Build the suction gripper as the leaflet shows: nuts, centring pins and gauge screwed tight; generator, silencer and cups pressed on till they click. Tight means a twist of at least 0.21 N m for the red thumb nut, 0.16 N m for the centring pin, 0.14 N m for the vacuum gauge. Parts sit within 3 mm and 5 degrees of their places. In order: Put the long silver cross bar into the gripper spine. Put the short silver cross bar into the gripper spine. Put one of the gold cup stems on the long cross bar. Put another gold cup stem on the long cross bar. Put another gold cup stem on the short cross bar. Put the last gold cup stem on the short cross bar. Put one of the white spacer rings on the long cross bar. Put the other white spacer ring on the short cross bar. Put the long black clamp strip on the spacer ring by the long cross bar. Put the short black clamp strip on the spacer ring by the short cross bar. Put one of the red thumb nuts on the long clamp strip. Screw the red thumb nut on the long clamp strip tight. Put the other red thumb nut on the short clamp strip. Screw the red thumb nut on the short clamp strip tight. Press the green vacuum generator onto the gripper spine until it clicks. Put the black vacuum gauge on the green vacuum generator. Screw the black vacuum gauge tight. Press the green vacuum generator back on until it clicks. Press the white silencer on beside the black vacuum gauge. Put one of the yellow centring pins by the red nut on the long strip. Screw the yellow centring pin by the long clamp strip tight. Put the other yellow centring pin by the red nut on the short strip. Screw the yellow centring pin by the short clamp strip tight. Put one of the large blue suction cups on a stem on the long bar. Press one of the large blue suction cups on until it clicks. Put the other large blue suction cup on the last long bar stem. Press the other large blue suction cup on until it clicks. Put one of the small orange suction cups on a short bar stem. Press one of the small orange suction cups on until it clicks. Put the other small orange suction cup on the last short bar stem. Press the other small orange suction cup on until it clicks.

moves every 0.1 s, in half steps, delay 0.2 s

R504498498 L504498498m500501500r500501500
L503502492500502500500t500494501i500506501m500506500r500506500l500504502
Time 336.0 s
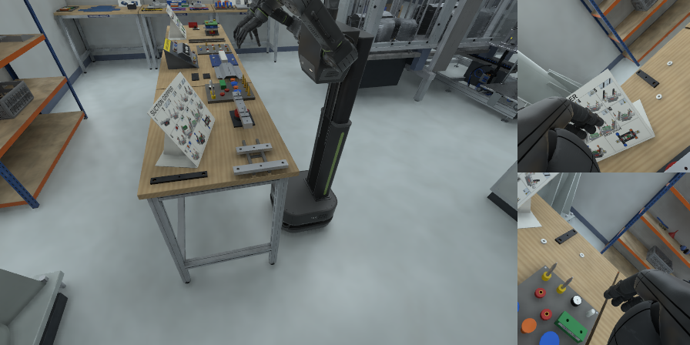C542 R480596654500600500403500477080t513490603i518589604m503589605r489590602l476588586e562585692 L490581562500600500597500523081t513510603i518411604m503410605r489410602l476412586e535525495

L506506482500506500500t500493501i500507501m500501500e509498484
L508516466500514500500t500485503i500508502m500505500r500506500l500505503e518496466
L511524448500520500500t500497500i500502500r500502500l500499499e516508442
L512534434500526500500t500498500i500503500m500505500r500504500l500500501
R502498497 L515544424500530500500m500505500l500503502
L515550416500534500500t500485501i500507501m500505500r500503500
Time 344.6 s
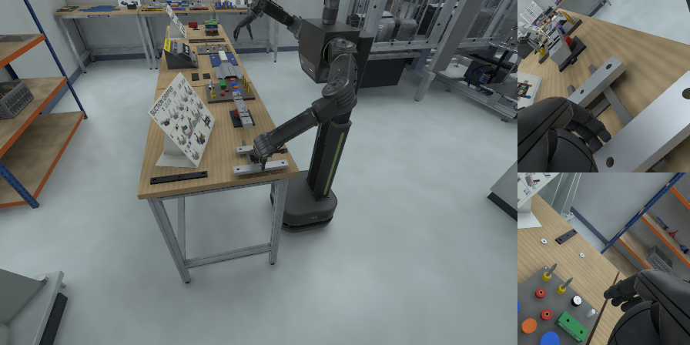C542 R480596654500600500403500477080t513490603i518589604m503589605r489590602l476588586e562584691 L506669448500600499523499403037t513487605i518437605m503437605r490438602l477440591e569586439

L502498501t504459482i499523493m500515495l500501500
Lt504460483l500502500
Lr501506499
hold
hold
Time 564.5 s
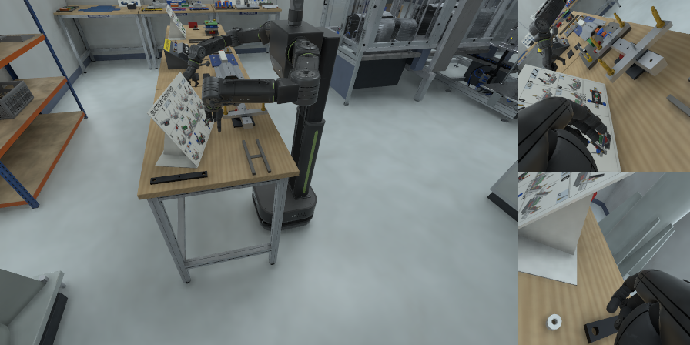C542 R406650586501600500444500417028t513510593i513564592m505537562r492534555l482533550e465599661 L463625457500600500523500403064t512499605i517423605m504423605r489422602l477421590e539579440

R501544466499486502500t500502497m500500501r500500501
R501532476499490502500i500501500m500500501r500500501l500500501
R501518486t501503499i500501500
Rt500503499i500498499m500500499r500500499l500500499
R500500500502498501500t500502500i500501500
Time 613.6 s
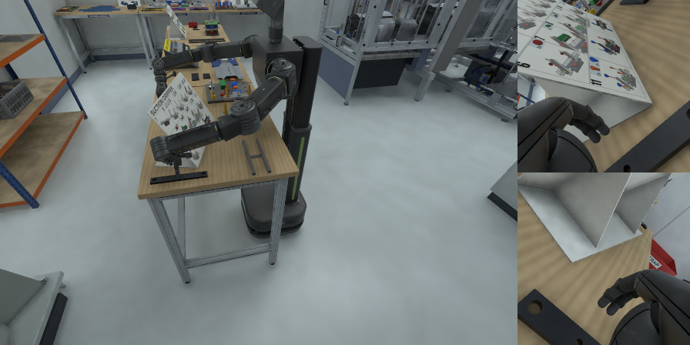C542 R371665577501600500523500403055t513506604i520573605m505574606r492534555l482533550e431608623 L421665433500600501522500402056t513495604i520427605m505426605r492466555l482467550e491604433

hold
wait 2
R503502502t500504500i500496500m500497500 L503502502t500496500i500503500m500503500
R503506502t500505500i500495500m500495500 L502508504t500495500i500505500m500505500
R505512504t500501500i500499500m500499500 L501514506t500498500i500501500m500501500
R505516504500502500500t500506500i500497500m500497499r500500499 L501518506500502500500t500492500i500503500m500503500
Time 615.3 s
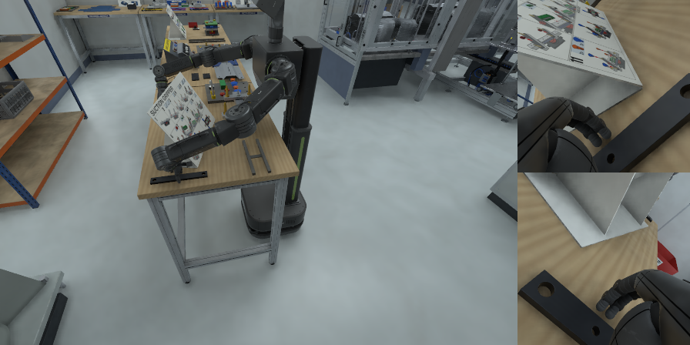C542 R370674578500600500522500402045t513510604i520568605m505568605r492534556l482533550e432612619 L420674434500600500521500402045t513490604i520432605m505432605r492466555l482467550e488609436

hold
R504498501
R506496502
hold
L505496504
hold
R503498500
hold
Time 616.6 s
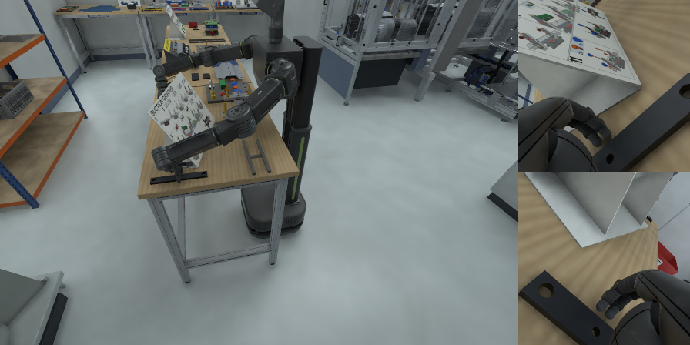C542 R371674578500600500522500402045t513510604i520568605m505568605r492534556l482533550e432612620 L420674434500600500521500402045t513490604i520432605m505432605r492466555l482467550e488609436

hold
L503500502
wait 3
Lt500497500i500503500m501503500
Lt500495500i500505500m501505500
Lm500505500
Lt500495500i500505500m500505500
Lt500496500i500505500m500505500
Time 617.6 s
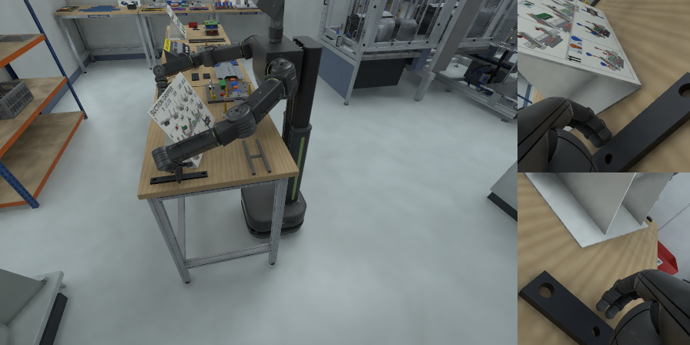C542 R371674578500600500522500402045t513510604i520568605m505568605r492534556l482533550e432612620 L420675434500600500521500402039t513487604i519435605m506435605r492466555l482467550e488609436

Lt500496500i500505500m500505500
Lt500496500i500505500m500505500
Lt500499500i500501500m500501500
L503500500t500494499i500503499m500502499
Lt501488497i500505498m500504498r500500497l500500498
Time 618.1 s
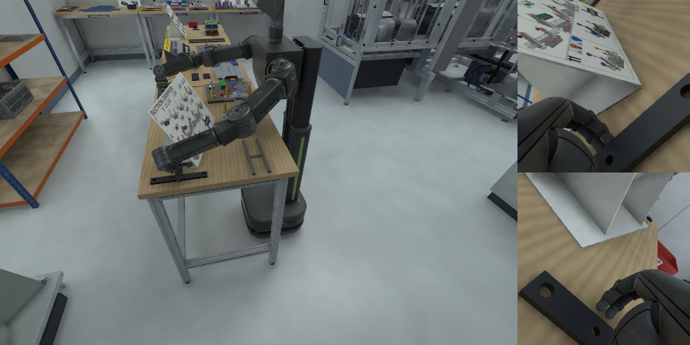C542 R371674578500600500522500402045t513510604i520568605m505568605r492534556l482533550e432612620 L420675434500600500521500402030t513483605i520441606m505440606r492466555l482467550e488609436

Lt501485496i499507498m500507497
L503500502
Lt501486497i499508499m499508498r500500498l501500498
L503500502r500500498
Lr500500498l501500498
hold
Lm500507498r500500498l500500498
hold
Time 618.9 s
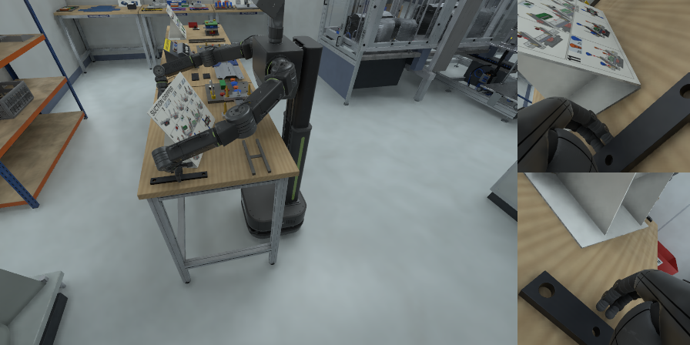C542 R371674578500600500522500402045t513510604i520568605m505568605r492534556l482533550e432612620 L420675434500600500521500402027t513481604i519442605m505441605r492466550l483467545e488609436

hold
Lr500499498l500499499
hold
L502498501
hold
hold
L503500502r500499499l500499499
R504500501
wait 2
R503500502
hold
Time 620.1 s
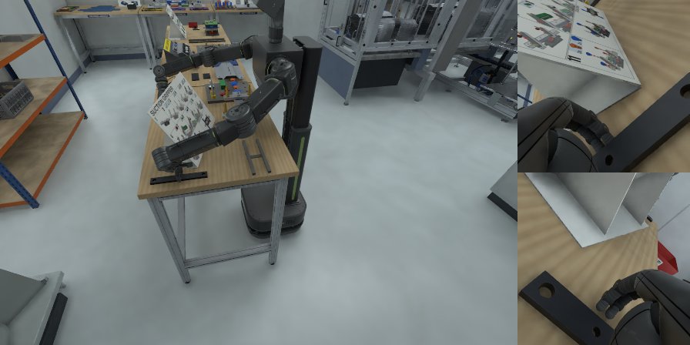C542 R371674578500600500522500402045t513510604i520568605m505568605r492534556l482533550e432612620 L420675434500600500521500402027t513482604i520442605m505442605r492465547l482465543e488609436

R504500501
R503500500
hold
R503500500
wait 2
Rt500505500i500495500m500495500
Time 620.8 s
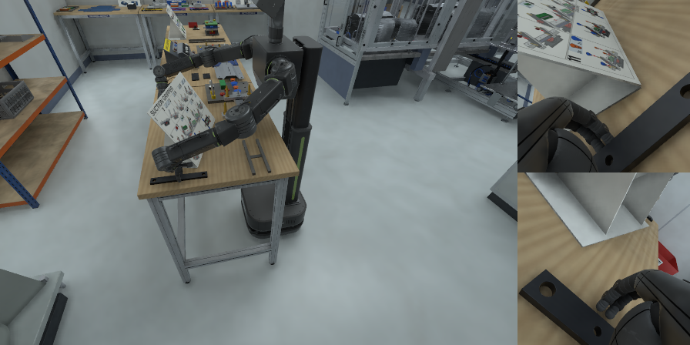C542 R371674578500600500522500402045t513510604i520568605m505568605r492534556l482533550e432613619 L420675434500600500521500402027t513482604i520442605m505442605r492465547l482465543e488609436

hold
Ri500495500m500495500
Rt500504500i500495500m500495500
Rt499504500i500495500m500495500
Rt499504500i500495500m500495500
Rt500504500i500495500m500495500
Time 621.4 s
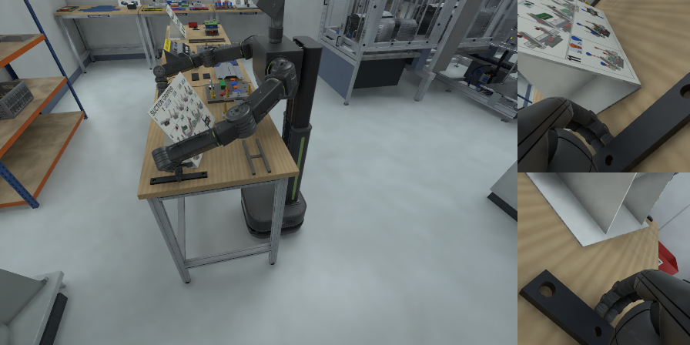C542 R371674578500600500522500402033t513516605i520562605m505562605r492534556l482533550e432613619 L420675434500600500521500402027t513482604i520442605m505442605r492465547l482465543e488609436

Rt500502500i500499500m500499500
R503500502t501509498i500497499m500497499r500500498
Rt501515496i499494498m500495497l501500498
Rt501516496i499493498m500493497r500500497
R504500501i499491498m500492497
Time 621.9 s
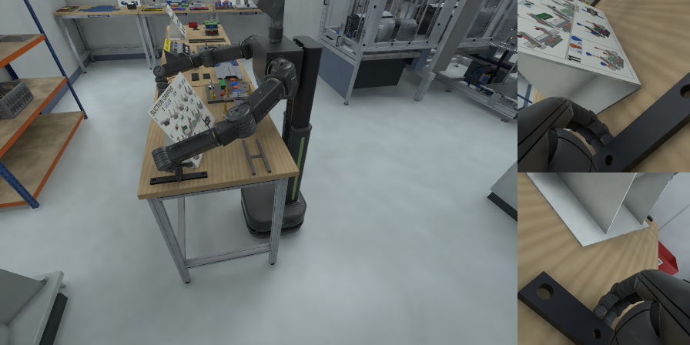C542 R371674578500600500522500402028t513518604i520559605m505559605r492534554l482533549e432613619 L420675434500600500521500402027t513482604i520442605m505442605r492465547l482465543e488609436

Rm500492498r500500498l501500498
R504500501r500500498
Ri499492498r500500498l500500498
hold
Rt502515497r500500498l500500498
hold
hold
Rr500501498l500501499
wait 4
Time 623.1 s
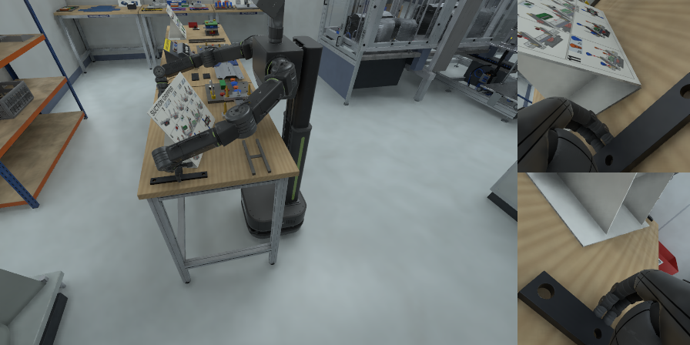C542 R371675578500600500522500402027t513519604i520558605m506559605r492535548l482534543e432613619 L420675434500600500521500402027t513482604i520442605m505442605r492465547l482465543e488609436

Rr500501499l500501499
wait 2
R503498502 L503498502
R503496502 L504494501
R503492502 L503490502
R502490501 L502488501
R502486501 L503484502
R504482501 L503484502
R504482501 L503482502
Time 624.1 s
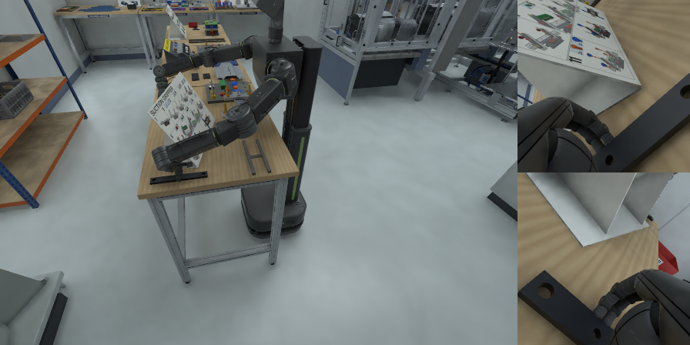C542 R370674578500600500522500402027t513518605i520558605m506558605r492535547l482535543e432612620 L420674434500600500521500402027t513482604i520442606m505442605r492465547l482465543e488609436

R504482501 L503480502
R503488502
hold
hold
hold
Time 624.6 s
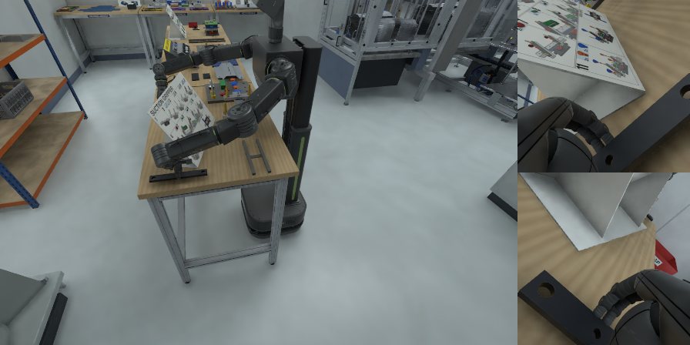C542 R370671578500600500522500402027t513518605i520558605m506558605r492535547l482535543e432611621 L421671434500600500521500402027t513482604i520442606m505442605r492465547l482465543e489607435

hold
R509490502 L505492504
R515484504 L508486503
R521474506 L512476504
R525468506 L516468505
R528462509 L518462506
R533456510 L521460506
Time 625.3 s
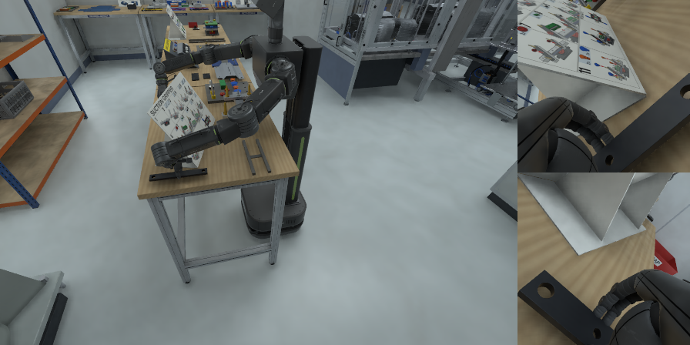C542 R372668578500600500522500402027t513518605i520558605m506558605r492535547l482535543e433609626 L421669434500600500521500402027t513482604i520442606m505442605r492465547l482465543e492606433

R533454510 L522458507
R534452511 L522460507
R534452511 L521462506
R536450512 L519466504
R534450511e513474532 L516472502
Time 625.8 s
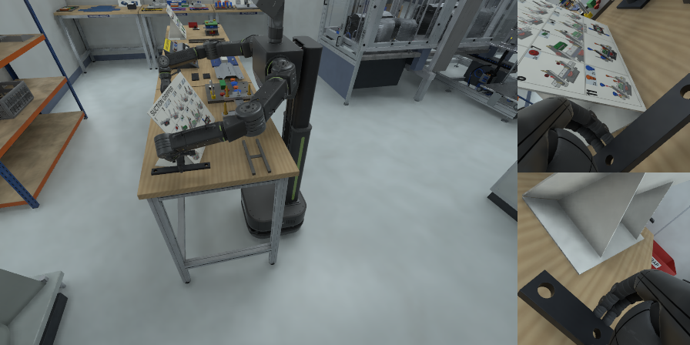C542 R379659580500600500522500402027t513518605i520558605m506558605r492535547l482535543e437605637 L425661435500600500521500402027t513481604i520442606m505441605r492465547l482465543e498602429

R533452510 L513478502
R528456509
R526460509
R521468508
R516476505
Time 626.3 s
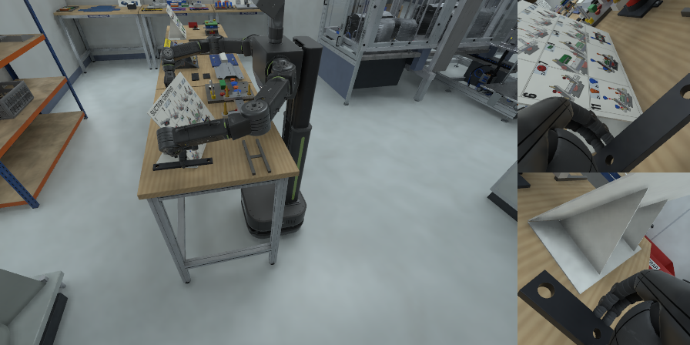C542 R385649582500600500522500402027t513518605i520558605m506558605r492535547l482535543e440601644 L428656435500600500521500402027t513482604i520442606m505441605r492465547l482465543e501601428

hold
hold
R503496502
hold
L503496502
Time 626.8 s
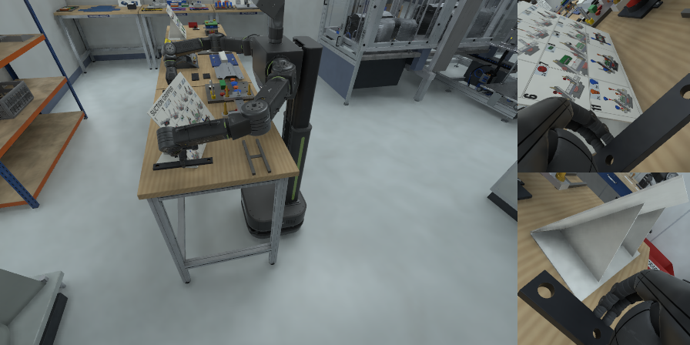C542 R387646583500600500522500402027t513518605i520558605m506558605r492535547l482535543e441600646 L428656435500600500521500402027t513482604i520442606m505441605r492465547l482465543e501601428

L503494502e496492502
R503488500e496488495 L503486502e494482501
R503472500e496474495 L502470501e493472502
R502454501e498460496 L502452501e496458502
R503442502e498452496 L503440500e496450502
R503442502e498448496 L504442501e496446502
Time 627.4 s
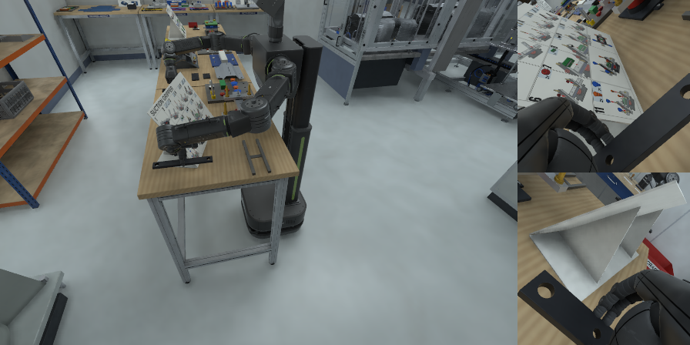C542 R387642583500600500522500402027t513518605i520558605m506558605r492535547l482535543e441596646 L428652435500600500521500402027t513482604i520442606m505441605r492465547l482465543e501596428

R504452501t501516496i500493499m499493498r499501499e496450495 L503452502e495450504
R502470501e496466495 L503470502e493466502
hold
R502496501
hold
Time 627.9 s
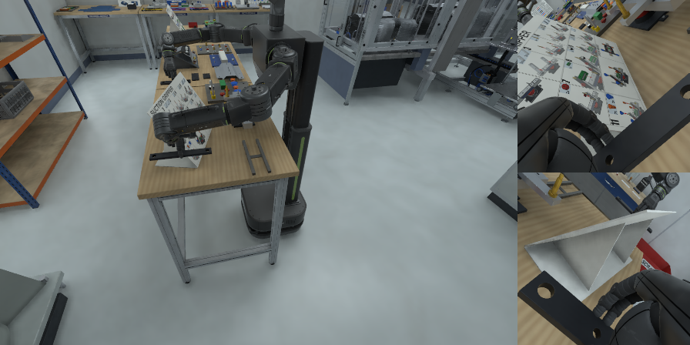C542 R387633583500600500522500402027t513519604i520559606m505559605r491536547l482535543e441587646 L428644435500600500521500402027t513482604i520442606m505441605r492465547l482465543e501587428

hold
hold
Lt502485497i499508498r499499500
hold
B498500500
B497500500
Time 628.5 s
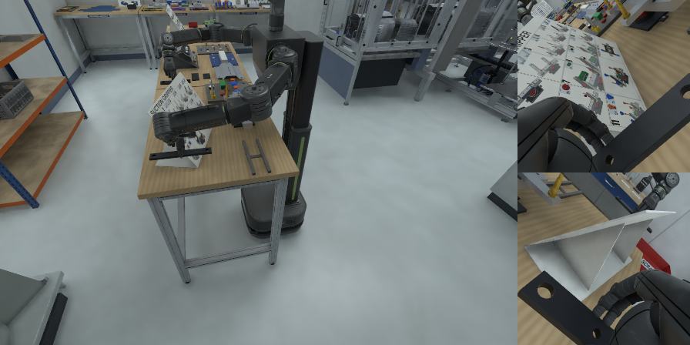C542 R388633583500600500522500402027t513519604i520559606m505559605r491536547l482535543e441587646 L428644435500600500521500402027t513481605i520442606m505442605r491464547l482465543e501587428

B496500500
B495499500
B493499500
B492499500
B492500500
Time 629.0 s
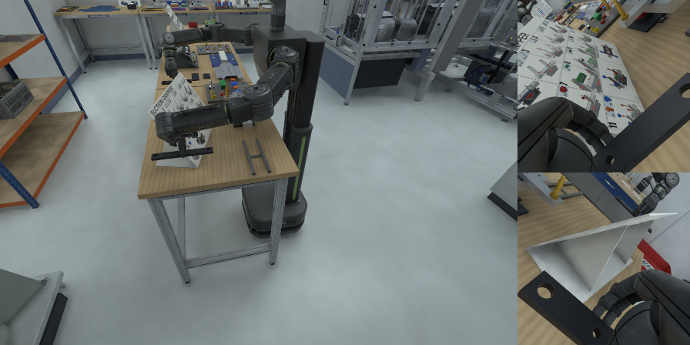C542 R390633583500600500522500402027t513519604i520559606m505559605r491536547l482535543e444587647 L430644436500600500521500402027t513481605i519442606m505442605r491464547l482465543e503587429

B491499500
B490499500
B489499500
B488499500
B487499500
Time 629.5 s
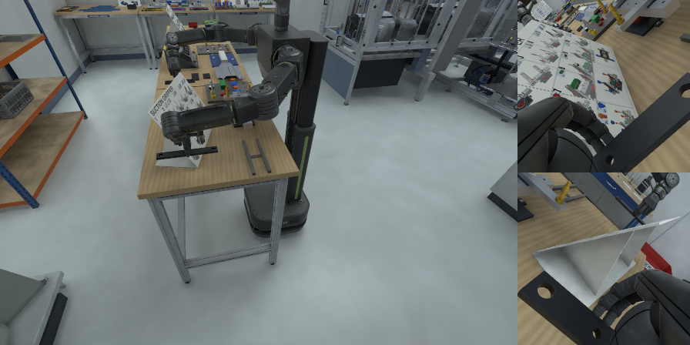C542 R394633585500600500522500402027t513519604i520559606m505559605r491536547l482535543e448587648 L435644437500600500521500402027t513481605i519442606m505442605r491464547l482465543e508587430

B486499500
B486499499
B485499499
B485499500
B484499500
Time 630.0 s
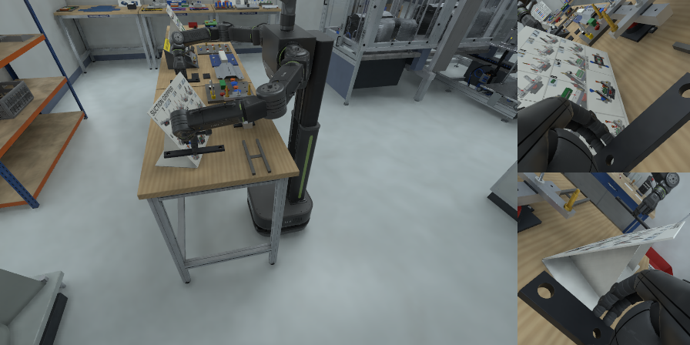C542 R401633588500600500522500402027t513519604i520559606m505559605r491536547l482535543e455587651 L442644440500600500521500402027t513481605i519442606m505442605r491464547l482465543e514587432

B484498500
B483498500
Lt500485496m500506498 B483498500
B482499500
B482499500
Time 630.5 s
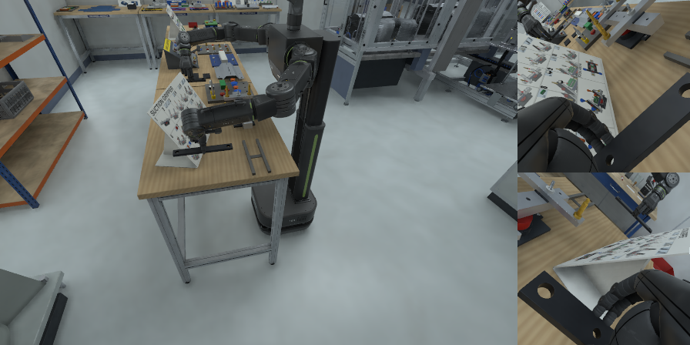C542 R410633590500600500522500402027t513519604i520559606m505559605r491536547l482535543e463587653 L450644443500600500521500402027t513481605i519442606m505442605r491464547l482465543e523587435

B482499500
B482498500
B482498500
B483499500
B483499499
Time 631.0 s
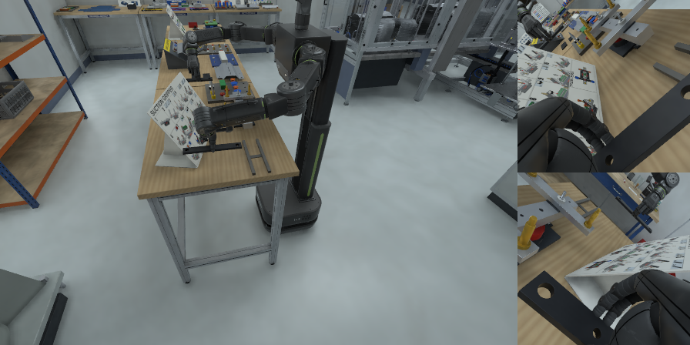C542 R419633593500600500522500402027t513519604i520559606m505559605r491536547l482535543e472587656 L459644446500600500521500402027t512481604i519442605m506441605r491464547l482465543e532587438

B483499499
B483498500
B483498500
B483498500
B484499500
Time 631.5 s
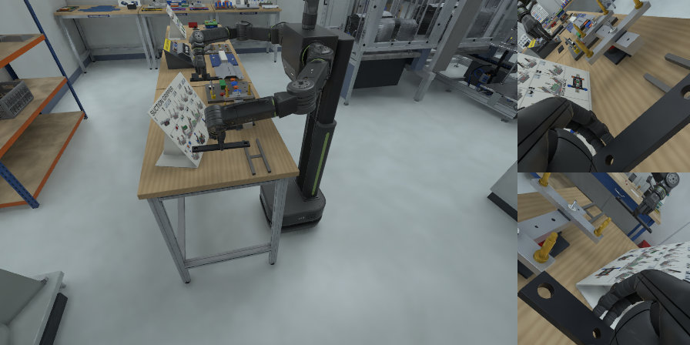C542 R427633596500600500522500402027t513519604i520559606m505559605r491536547l482535543e481587659 L467644448500600500521500402027t512481604i519442605m506441605r491464547l482465543e540587441

B485499500
Ri499492498 B485499500
B486499500
B487499500
B488499500
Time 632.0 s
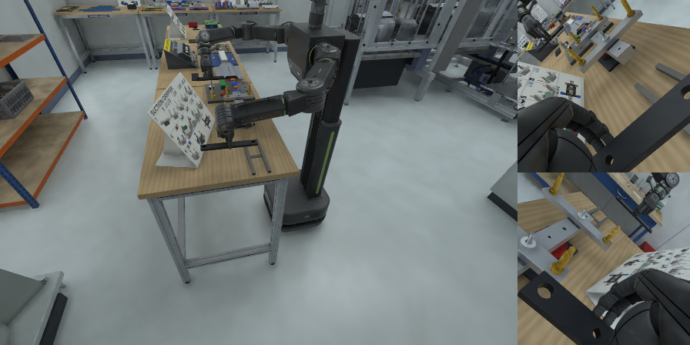C542 R435633599500600500522500402027t513519604i520558606m505559605r491536547l482535543e489587662 L475644451500600500521500402027t512481604i519442605m506441605r491464547l482465543e548587444

B488499500
B489499500
B490499500
B491499500
B492499500
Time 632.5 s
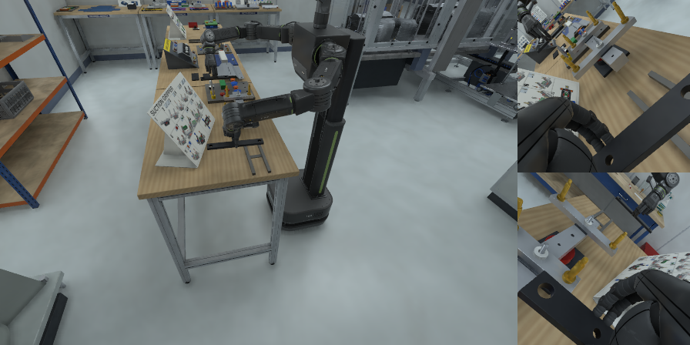C542 R440633601500600500522500402027t513519604i520558606m505559605r491536547l482535543e494587664 L480644453500600500521500402027t512481604i519442605m506441605r491464547l482465543e553587446

Lt502485497 B493500500
B494500500
B495500499
B496499500
hold
